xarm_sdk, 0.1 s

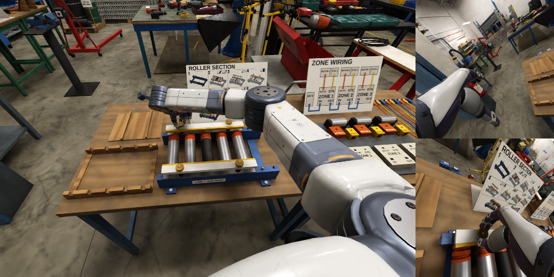R 701 -195 134, 0 0 -100, 62 -79 0, 23, tips 16 28 124, 24 65 125, 6 67 125, -10 42 56, -22 41 51. L 442 396 484, 42 0 -91, -91 0 -42, 96, tips 15 12 123, 21 -106 124, 4 -106 125, -13 -107 122, -28 -104 102. Base. Camera 122 -36 657, 61 -31 -72, -45 -89 0
right.set_servo_cartesian([701.1, -195.3, 134.2, -180.0, -0.4, 38.0])
right.set_gripper_position(201)
right.move_thumb(16.4, 28.3, 124.4)
right.move_index(24.5, 65.0, 125.2)
right.move_middle(6.4, 66.9, 124.7)
right.move_ring(-9.8, 42.0, 56.4)
right.move_little(-21.8, 41.5, 51.4)
left.set_servo_cartesian([441.6, 396.2, 483.9, -155.1, 0.0, -90.1])
left.set_gripper_position(850)
left.move_thumb(15.0, 12.0, 123.1)
left.move_index(21.1, -105.7, 124.2)
left.move_middle(4.0, -106.2, 125.3)
left.move_ring(-12.6, -106.9, 121.5)
left.move_little(-28.2, -104.4, 102.2)
base.move(0.0, 0.0, 0.0)

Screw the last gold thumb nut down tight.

right.set_servo_cartesian([699.7, -195.9, 133.2, -180.3, 0.0, 14.5])
right.set_gripper_position(69)
right.move_thumb(16.8, 41.4, 121.2)
right.move_index(22.6, 56.3, 122.6)
right.move_middle(6.0, 60.0, 123.0)
right.move_ring(-9.9, 42.0, 56.2)
right.move_little(-21.1, 40.6, 52.1)
left.set_servo_cartesian([440.9, 395.4, 484.5, -155.0, 0.0, -90.1])
base.move(0.0, 0.1, 0.0)
